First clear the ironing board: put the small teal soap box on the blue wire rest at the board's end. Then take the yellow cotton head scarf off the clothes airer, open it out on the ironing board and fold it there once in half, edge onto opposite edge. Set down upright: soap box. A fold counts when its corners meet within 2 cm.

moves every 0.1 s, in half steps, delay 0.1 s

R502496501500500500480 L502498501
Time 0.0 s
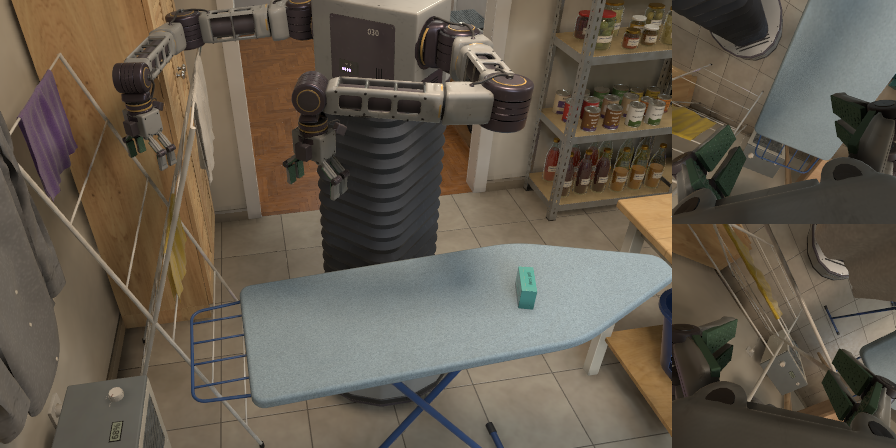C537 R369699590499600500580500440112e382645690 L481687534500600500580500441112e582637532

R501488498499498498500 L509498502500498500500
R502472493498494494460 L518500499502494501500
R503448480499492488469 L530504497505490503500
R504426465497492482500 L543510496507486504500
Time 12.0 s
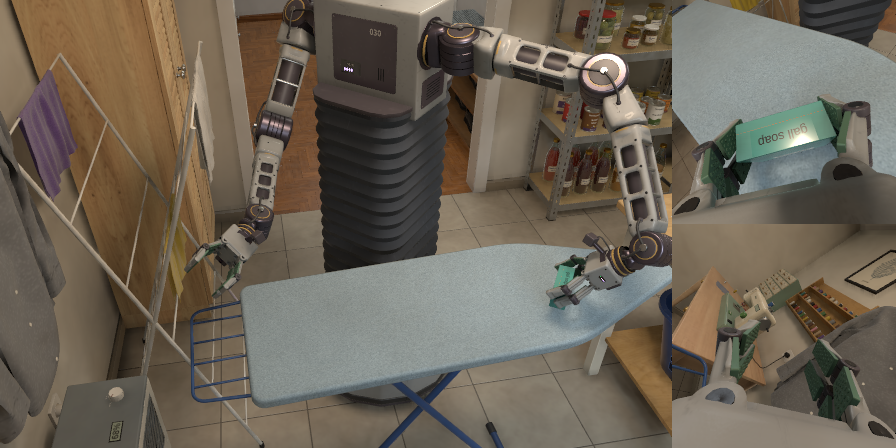C537 R420715491463491408433434534070e444707643 L622744509437571532545500589090e647644571

R463546594486528494500 L411480503498480499500
R464546596485526492500 L398488501499478498500
R466544596483524492500 L392492501499478498500
R466546598483524492500 L390494501499478498500
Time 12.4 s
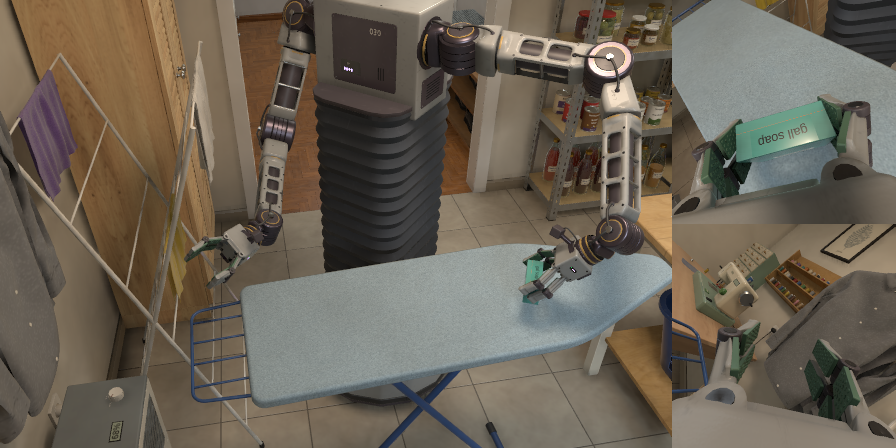C537 R413726511445484418438442553070e445716656 L602741509435572522531499595090e651641578

R469542599483522491500 L392494501499482498500
R467542601483522491500 L392492501499484498500
R469540601484520488500 L389492499499486498500
R469540601483520486500 L391494497499488498500
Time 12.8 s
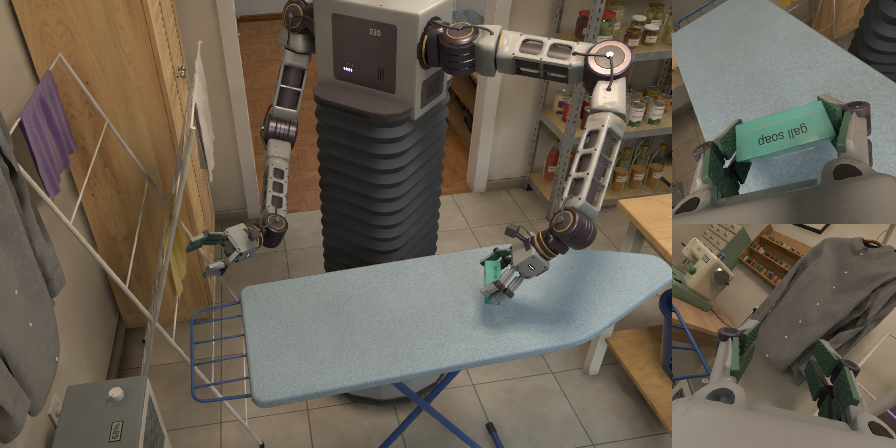C537 R406736532432479430444454569070e446721669 L578741509434574513517499598090e651640578

R469542601483520486500 L393496496499492498500
R469542601483520486500 L391494497500492500500
R468542603484518482500 L391494497500492500500
R467542601486518479500 L393496496499494498500
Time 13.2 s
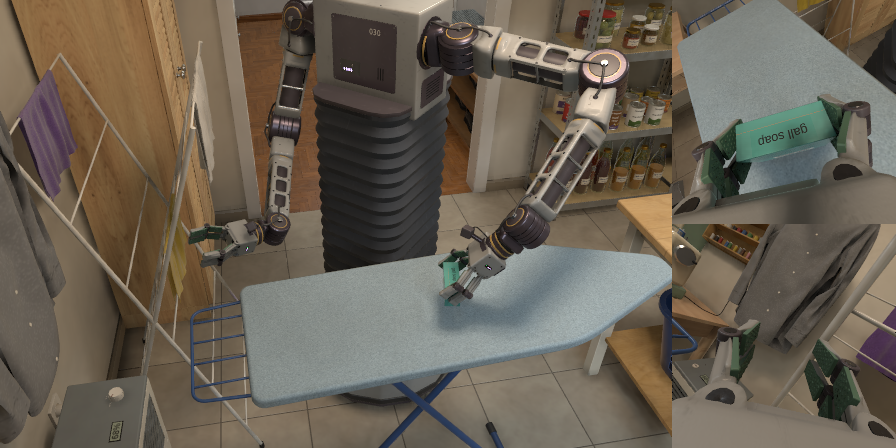C537 R400745554421480443450469581070e449725681 L554740508434575509511498599090e646642570

R465542600485518477500 L391494497499494498500
R465540594486518475500 L393496498500494500500
R464538590490518474500 L393496496498494501500
R464536588491518471500 L391498497498494501500
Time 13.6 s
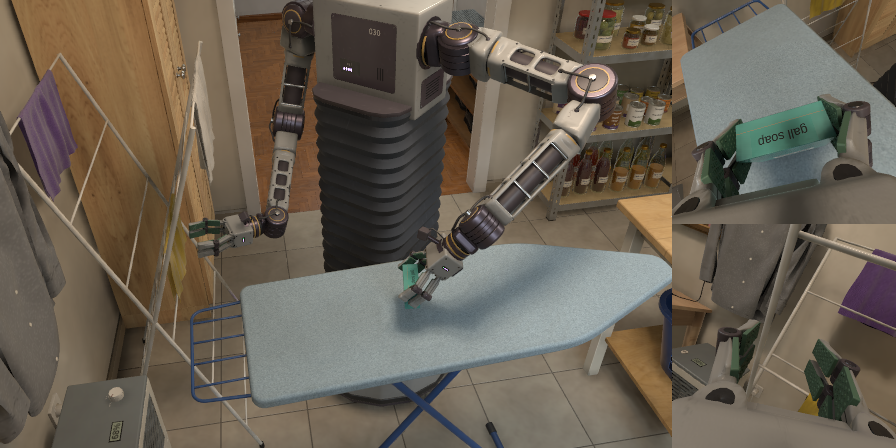C537 R392755575411490455456486589070e451727695 L530740507434575506506497600090e638646559

R464532582493518469500 L391498497498492501500e436516446
R465526573495518468500 L393498496498492501500
R469520563497518470500 L394496496497492503500
R471516557501516468500 L393500498499492502500
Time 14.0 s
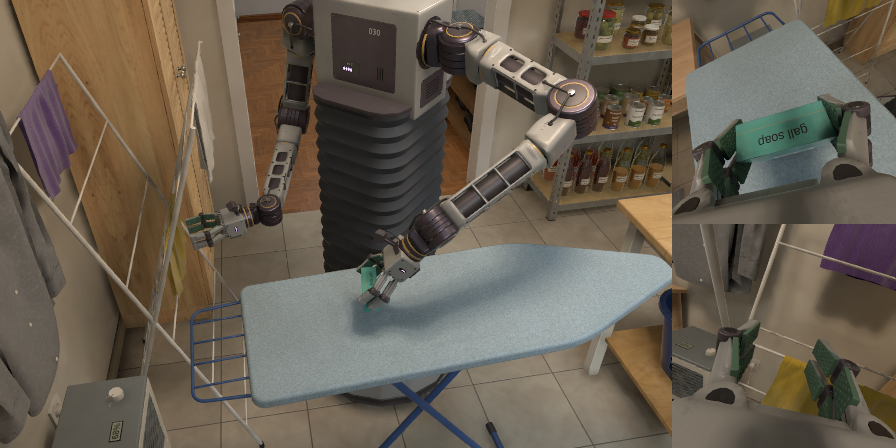C537 R385762592406510467467499594070e455727705 L505741506434575502501498600090e624650548

R474508547503516468500 L394500496498490501500
R478502540503516468500 L393500496498490501500e410504458
R485500525508514471500e523506485 L393500498497492503500e406500463
R489496514511512474500 L393500498497492503500
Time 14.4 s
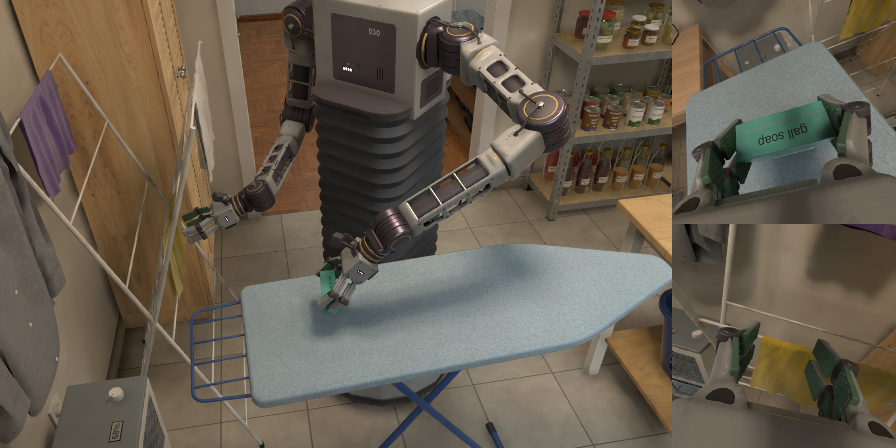C537 R379764601408534479479504598070e460727709 L482742505433574497494498600090e606653539

R495492504509508481500 L393500496497490503500
R499494498507504488500 L396500495499490502500
L393498496499492502500
R500496500 L393500496499492502500
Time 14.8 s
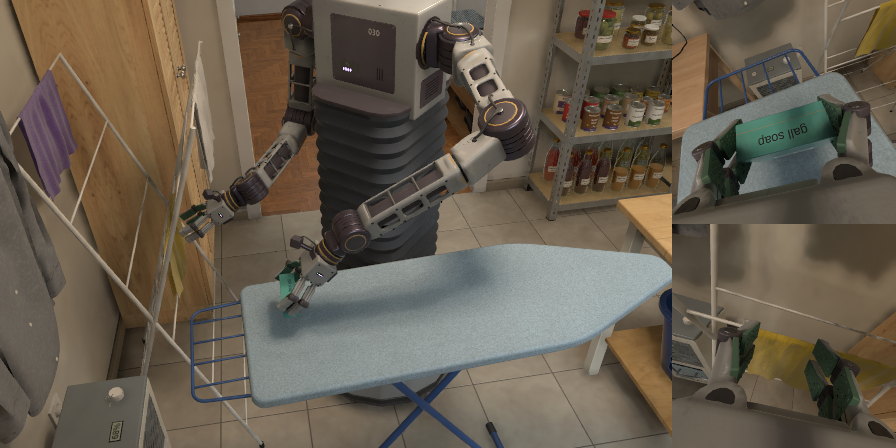C537 R378763601413547486484500599070e462728705 L457743503432573492488499599090e585654533

R501498502500500500500 L394500496497494503500
L394500496497494503500e388516508
L398500495498492501500e392518517
L404502493498494501500e399530526
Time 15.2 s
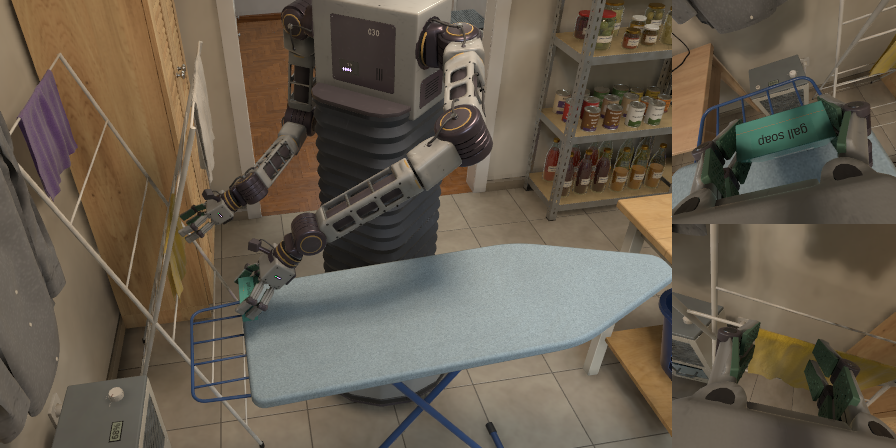C537 R378763601413547486484500599070e462728705 L433744503431571489483500599090e563657534

L423514494499496502500
L447524497499496502500
L477526499
L496520499
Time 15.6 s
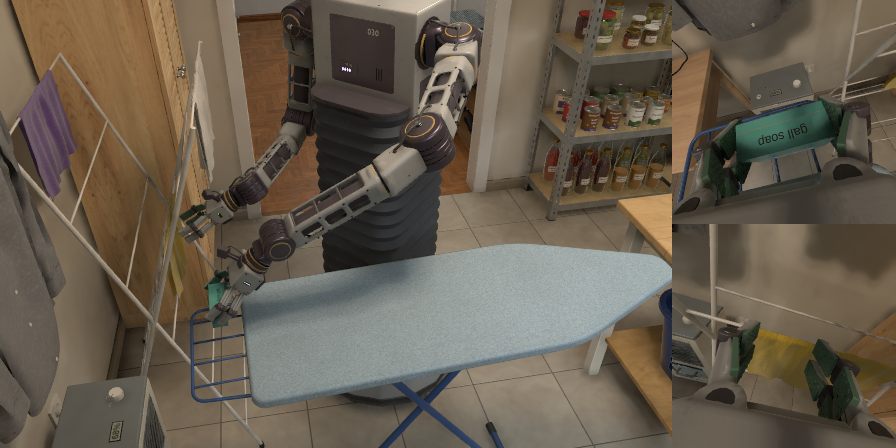C537 R378764601413547486484500599070e462728705 L417747502430571487481499598090e545664540

hold
L506500500
L504498501
hold
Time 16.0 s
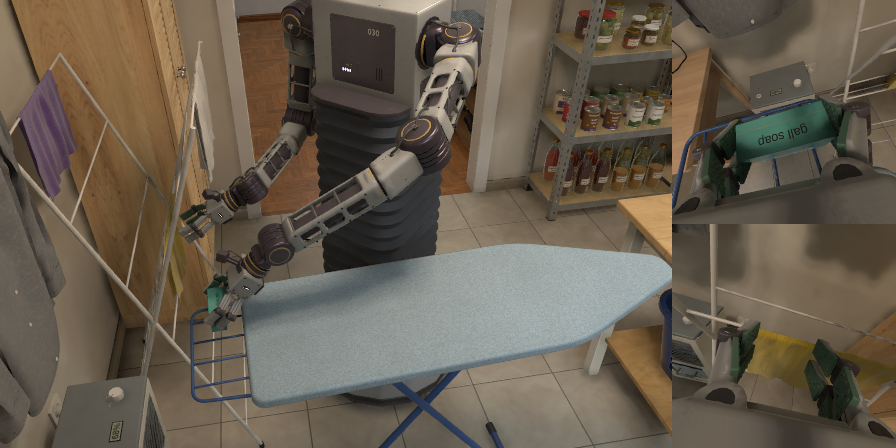C537 R378763601413547486484500599070e462728705 L417750501430570486480500598090e543666541

hold
hold
R502496501 L505494503
R503494503 L507494502
hold
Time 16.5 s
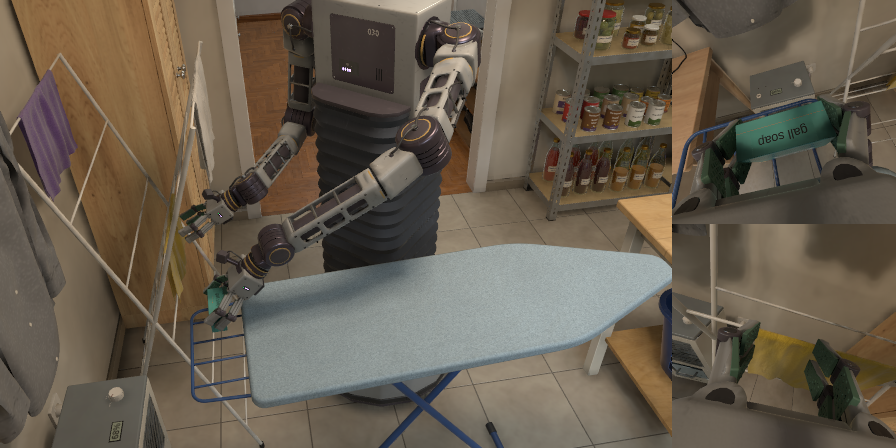C537 R378763601413547486484500599070e462728705 L417750501430570486480500598090e543666541

hold
hold
L501500504
L501504502
L502512501
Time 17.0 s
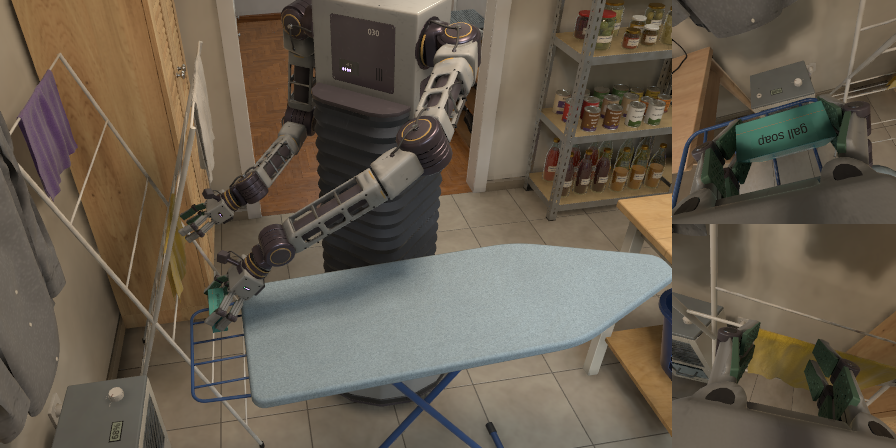C537 R379763602413547486484500599070e462728705 L417751501430570486480500598090e543666541

L504518499
L502522499
L502522499
L502514501
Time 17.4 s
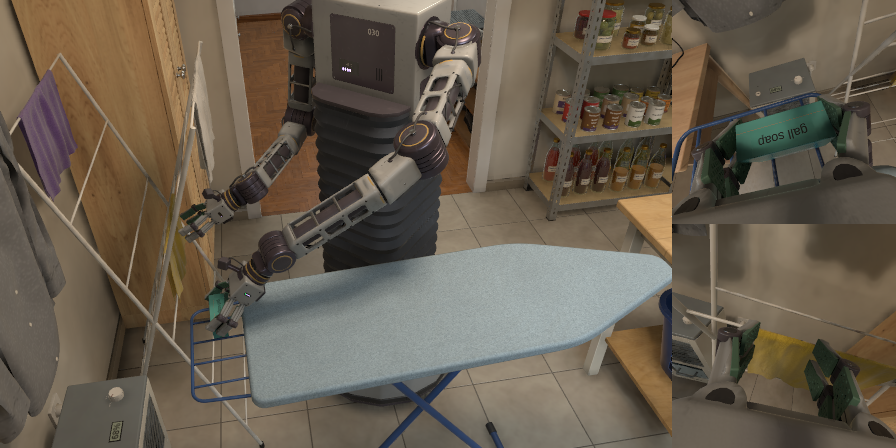C537 R379763602413547486484500599070e462728705 L417755500430571486481500598090e541671543

L504508501500500500522
hold
hold
L501498504
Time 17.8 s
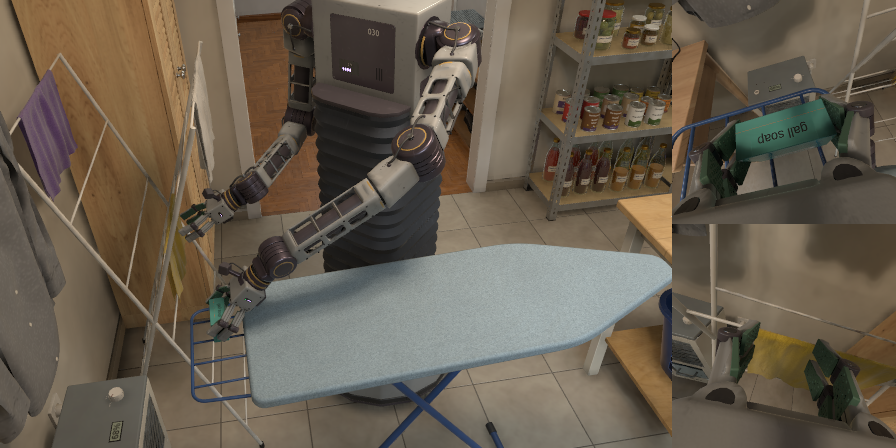C537 R379763602413547486484500599070e462728705 L417758500430571487481499598098e541673545

hold
hold
hold
hold
hold
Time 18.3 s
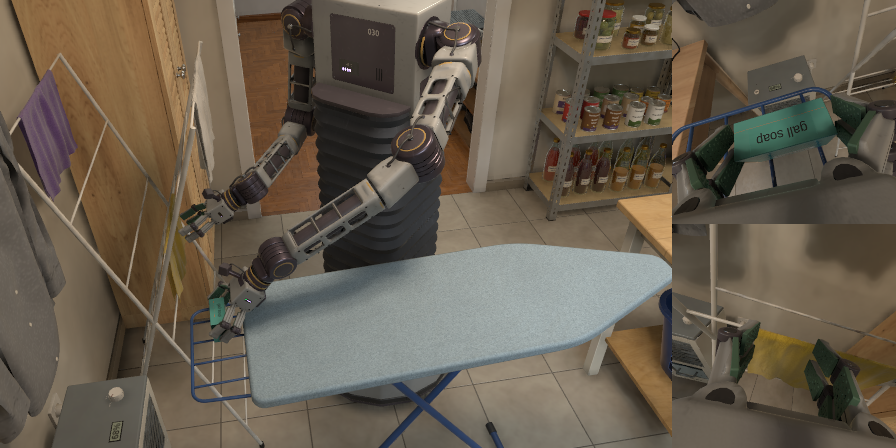C537 R378763602413547486484500599070e462728705 L417758500430570487481500598112e540674545

R496500499499500498500 L507484504
R487504500501500496500 L512468505
R479506500501500496500 L520448504
R474508497500500494500 L528434509
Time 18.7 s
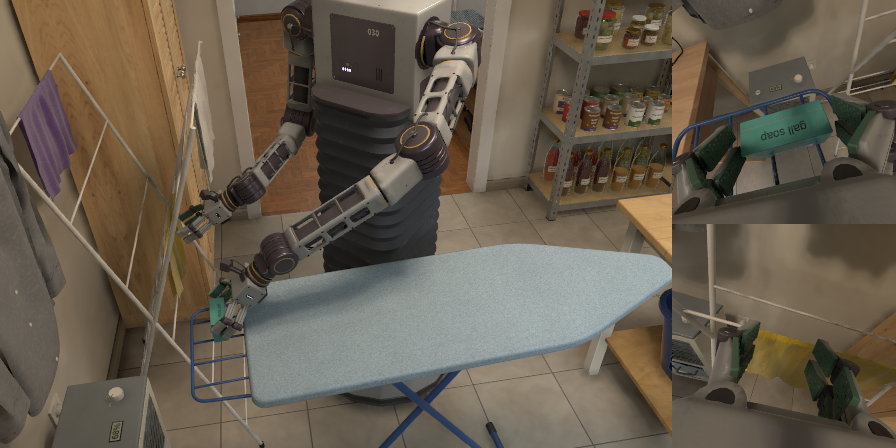C537 R376764601414549486484500599070e462728704 L419755500430570486480500598112e543671543

R470510496502500493500 L538424508
R466514498502500491500 L544422508499498498491
R466514498500500492500 L557432504501494496500e551432476
R466514498500500492500 L571442502503492495483
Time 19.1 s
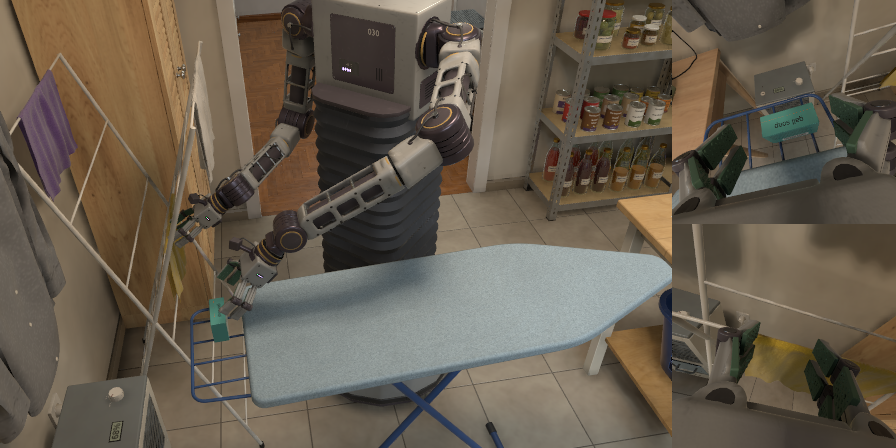C537 R369768600417554487484500599070e458728701 L427739501431571485479500598104e553657536

R474512497 L585452500503488495500
R481508499501500498500 L596460499502486493488
R485506500501500498500 L595462497502486491500
R487504500 L585466498504488493495e566470499
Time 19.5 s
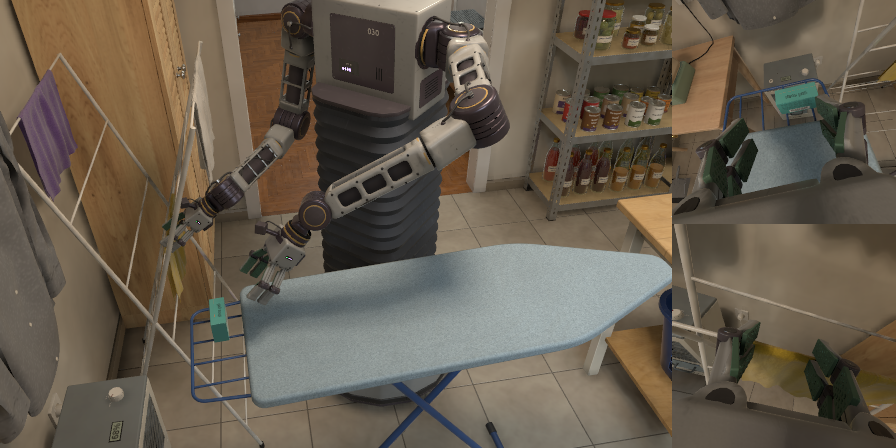C537 R363771600419557487485500599070e454727698 L446730500436574479469500595083e570645532

R492504500 L565474500503492495500
R496502501 L542482500501494496500
L519490501
hold
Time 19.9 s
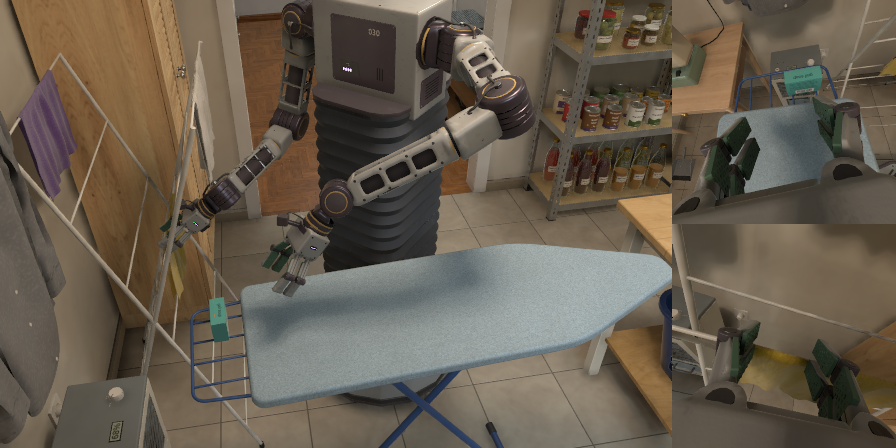C537 R362772600419557487484500599070e453727697 L458725499440576476463500593080e583640532

hold
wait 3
R499498502
L499496502
hold
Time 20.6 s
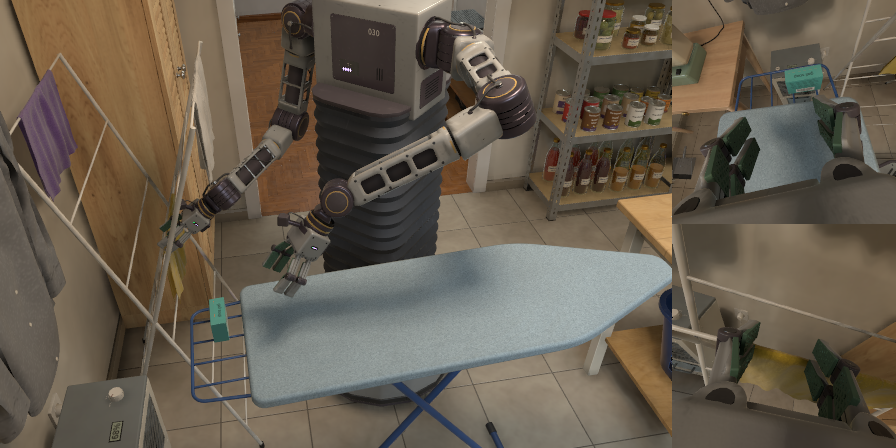C537 R362772600419557487484500599070e453727697 L459725499440576477464500593080e583640532

hold
hold
R499498504500500500492 L515496500500498500500
R499496504500500500490 L534496494501494498495
R502496506500500500490 L563494488503490495500
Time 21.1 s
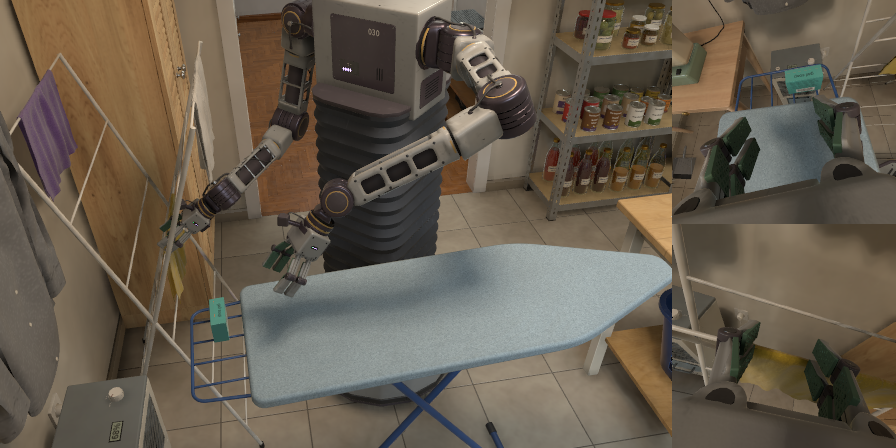C537 R362772600419557487484500599068e453727697 L459725499440577476463500593080e584640532

R499498504500500500490 L584492481503486495493
R499498504500500500490 L595492476503484495500e565490516
R499498504500500500490 L601492474503484495496e564490519
R500500506 L605492475503484495500
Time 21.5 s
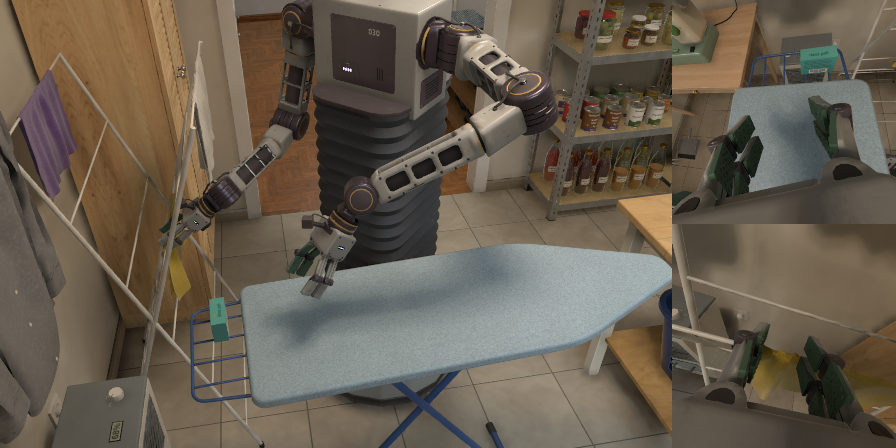C537 R362771600419557488484500599049e453728698 L476724495445579472454499589071e597639535

R497498505498500501490 L605490475502484493496
R500500506 L605494475504484493500
R499498504500500500492 L601492476504484493500
R499498504 L602492478503482495500
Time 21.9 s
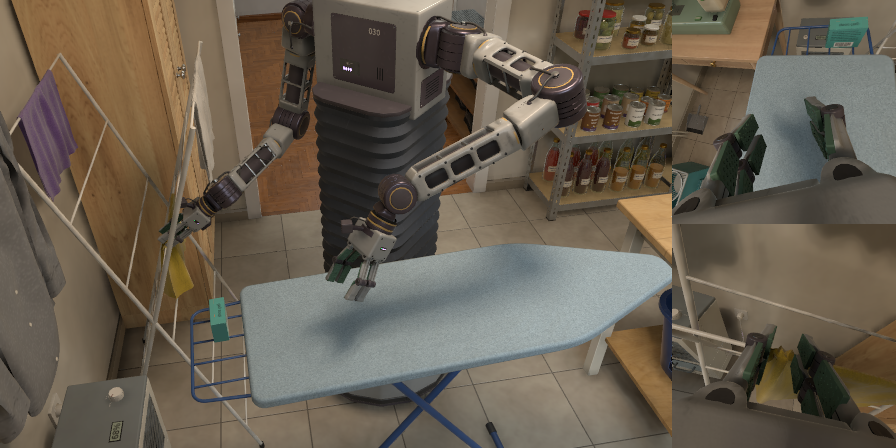C537 R362771601419557487484500599032e453727699 L500723489452582468444499583062e614639542

R497498505500500500493 L601492483503484495500
L605492488503484495500
R499496504500500500491 L606494492501484498497
R499498504500500500491 L605496494501484498500
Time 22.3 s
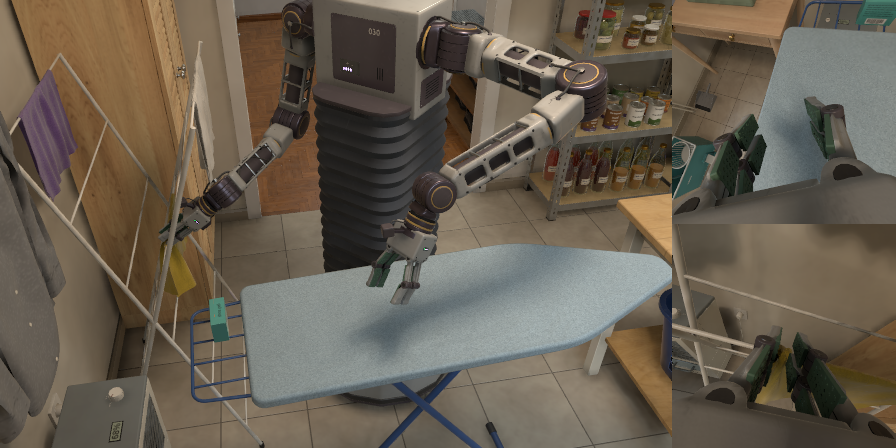C537 R362771601419557487484500599018e453727699 L523722484459584464434500575062e629641552

R497498505500500500495 L605496496501484498500
R497498505 L607494495501482498500
R497498505 L605494496503482497500e542516556
R497498505 L605494496503484497500e540520559
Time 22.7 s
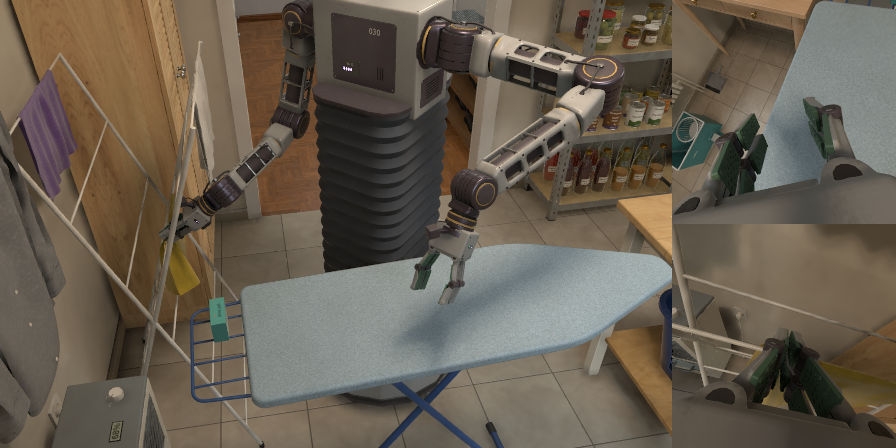C537 R362771602419557487484500599003e453727700 L546722482465585460425499566059e642644565

L605494494501484498500e536522558
L600494493501484498500
L593496496501486498500
R499498502 L568496498501488498500
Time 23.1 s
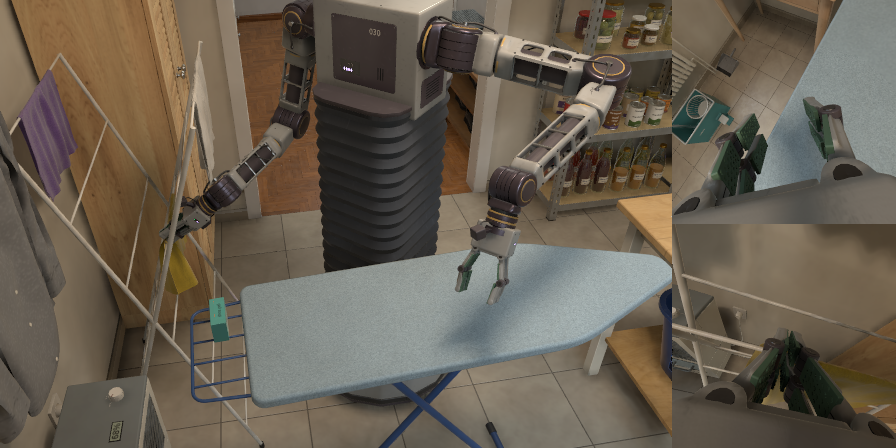C537 R362771602419557487484500599003e453727700 L569721480471586458417499556059e651648578

L544496500501492498500
L521496500499496498500
hold
hold
